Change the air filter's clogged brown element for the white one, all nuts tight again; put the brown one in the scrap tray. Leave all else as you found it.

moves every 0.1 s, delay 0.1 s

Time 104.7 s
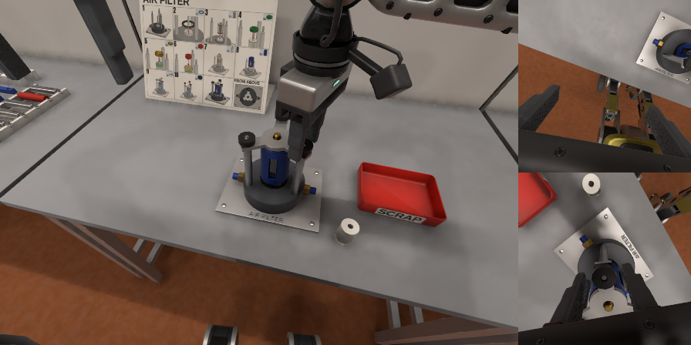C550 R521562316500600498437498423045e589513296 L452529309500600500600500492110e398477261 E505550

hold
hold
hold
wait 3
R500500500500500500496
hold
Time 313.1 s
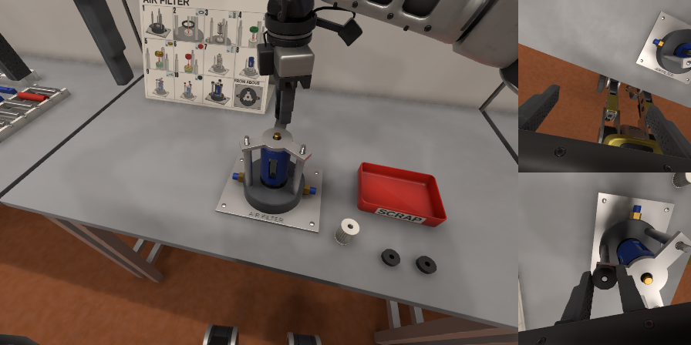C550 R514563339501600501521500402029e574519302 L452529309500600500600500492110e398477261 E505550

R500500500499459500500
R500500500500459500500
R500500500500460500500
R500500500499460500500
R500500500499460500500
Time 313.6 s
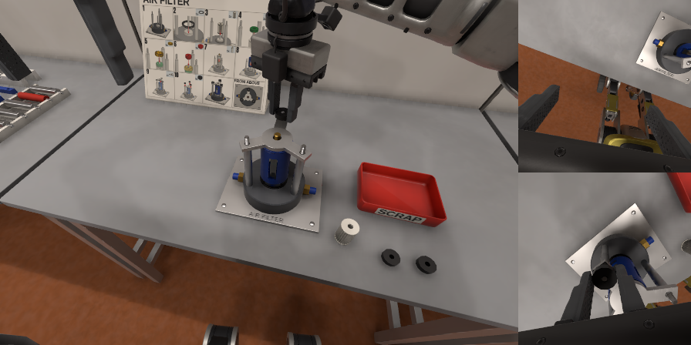C550 R514562339501600501578500437029e574520302 L452529309500600500600500492110e398477261 E505550

R500500500500460500500
R500500500500460500500
R500500500500460500500
R500499500500460500500
R500500500500465500500
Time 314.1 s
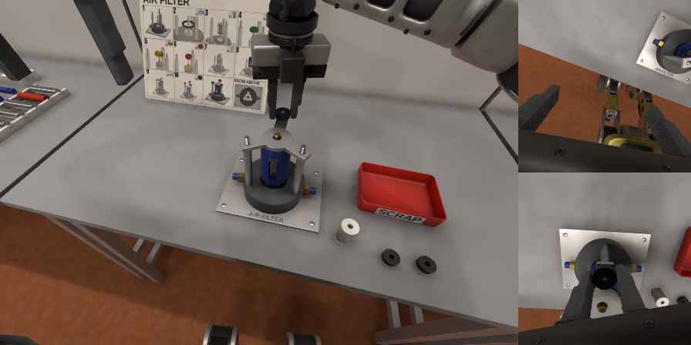C550 R514562339500600501599500513029e575521302 L452529309500600500600500492110e398477261 E505550

R500500500500479500500
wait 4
R500499500
hold
hold
R500498500
hold
R500500500
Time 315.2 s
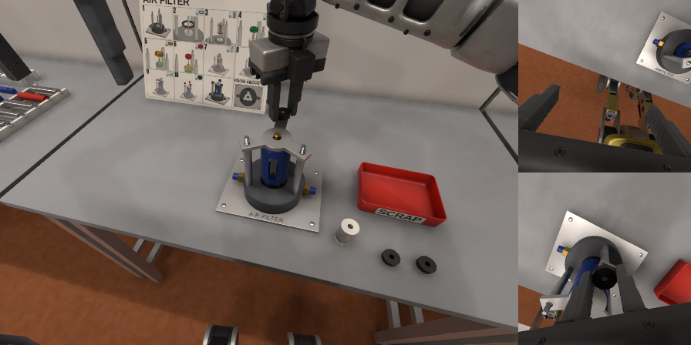C550 R514562339500600501589500545029e575521302 L452529309500600500600500492110e398477261 E505550

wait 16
R500500500500500500516
hold
hold
hold
hold
hold
hold
hold
hold
hold
hold
hold
hold
hold
R500500500500505500500
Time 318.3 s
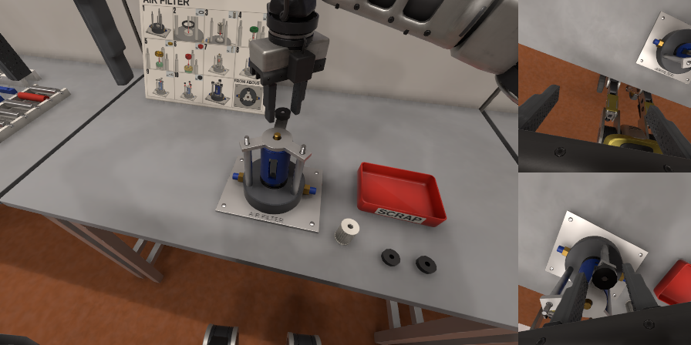C550 R514562339500600501589500545045e575521302 L452529309500600500600500492110e398477261 E505550

R500500500500517500500
R500500500500527500500
R500500500500530500500
R500500500500531500500
R500500500500531500500
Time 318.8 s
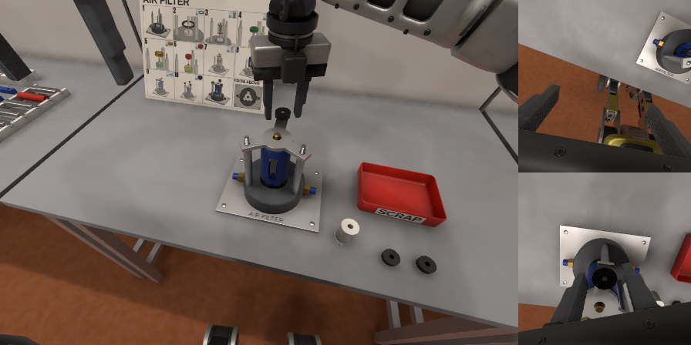C550 R514562339500600501600500507045e575521302 L452529309500600500600500492110e398477261 E505550

R500500500500531500500
R500500500500531500500
R500500500500531500500
R500500500500531500500
R500500500500531500500
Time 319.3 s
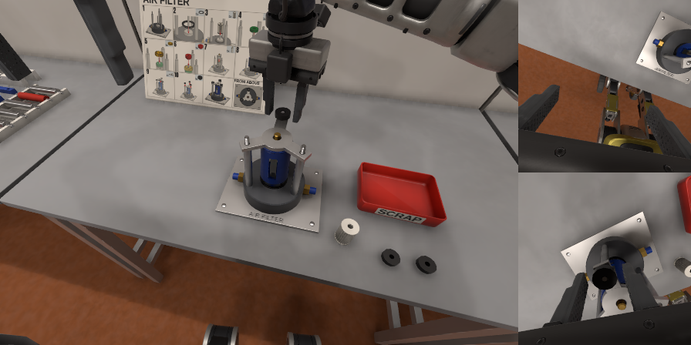C550 R514562339501600501587500451045e574520302 L452529309500600500600500492110e398477261 E505550

R500500500500531500500
R500500500500531500500
R500500500501531500500
R500500500501531500500
R500500500500531500500
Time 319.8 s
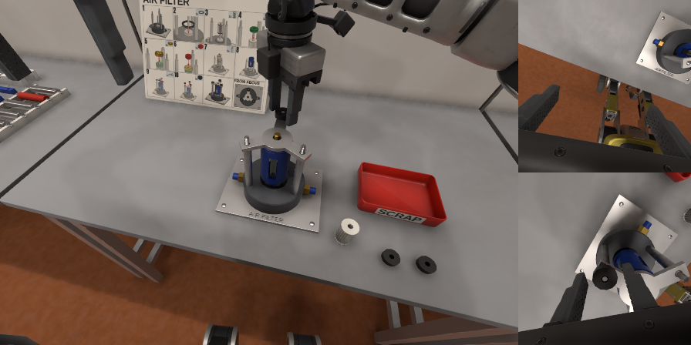C550 R514563339501600501546500411045e574520302 L452529309500600500600500492110e398477261 E505550

R500500500500531500500
R500500500500531500500
R500500499500531500500
R500500500500531500500
R500500500500531500500
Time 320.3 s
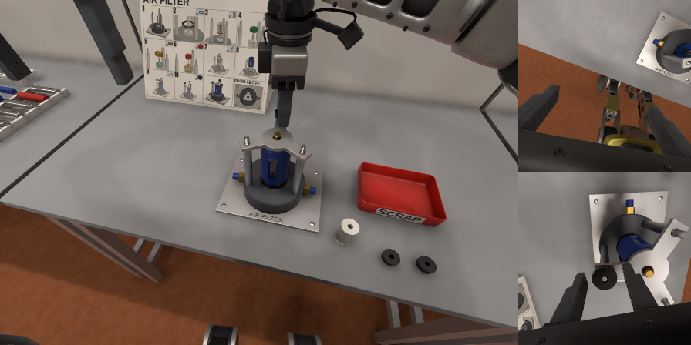C550 R514563339501600500490500401045e574519302 L452529309500600500600500492110e398477261 E505550

R499500500500531500500
R499500500500531500500
R500500500500531500500
R500500499500531500500
R500500499500531500500
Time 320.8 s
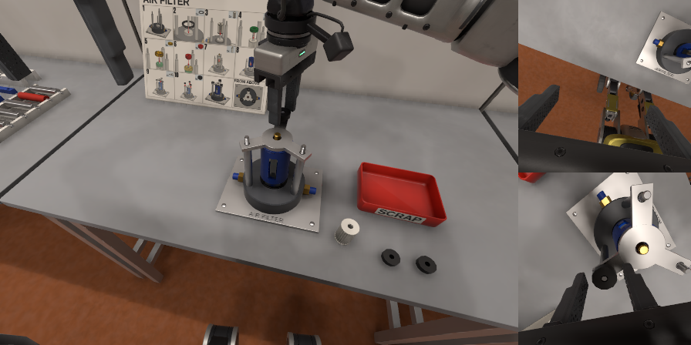C550 R514563339501600499442500419045e574519302 L452529309500600500600500492110e398477261 E505550

R500500500500531500500
R500500500500527500500
R500500500500515500500
hold
hold
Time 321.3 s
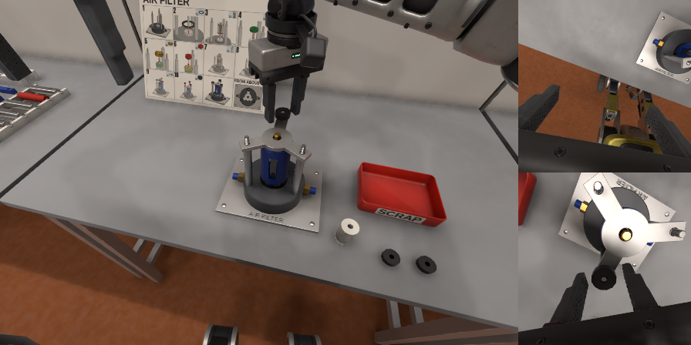C550 R514563339501600499411500455045e574518302 L452529309500600500600500492110e398477261 E505550

R501500500
hold
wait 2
R500500500500500500496
hold
R500500500500500500496
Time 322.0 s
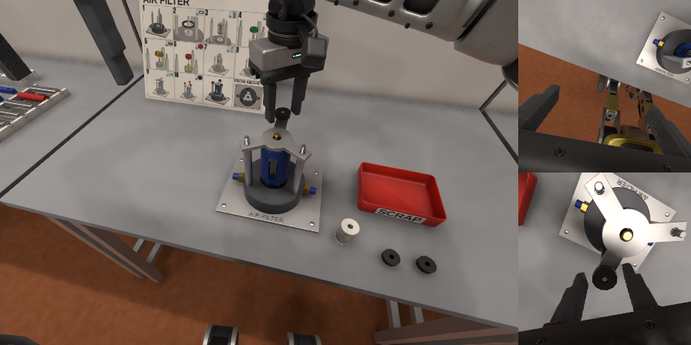C550 R514562339501600499411500455041e574518302 L452529309500600500600500492110e398477261 E505550

hold
R500500500500500500496
hold
R500500500500500500496
hold
